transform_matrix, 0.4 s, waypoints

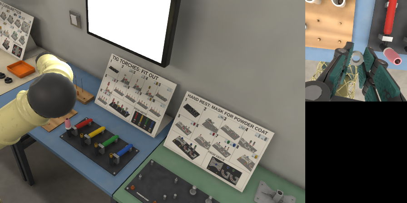R 570 -160 168, 0 1 -100, -17 -99 -1, 21. Base. Camera 21 -1010 1026, 66 39 -64, 57 -81 10
matrix: 0.985 -0.170 0.001 0.570 -0.170 -0.985 0.007 -0.160 0.000 -0.008 -1.000 0.168; gripper: 0.021
base: 0.000 0.000 0.000

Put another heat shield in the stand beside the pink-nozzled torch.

matrix: 1.000 -0.002 0.002 0.565 -0.002 -1.000 0.001 -0.316 0.002 -0.001 -1.000 0.178; gripper: 0.017
